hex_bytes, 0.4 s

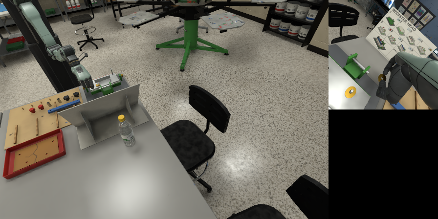R -563 736 990, 0 100 0, 62 0 -78, 10, tips 22 35 129, 24 75 130, 8 53 78, -13 51 69. Base. Camera 1747, -5 71 71, 100 7 0

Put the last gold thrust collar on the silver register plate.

CA26C77957EA7F873DF36800800800800800800800800800800800800800800800
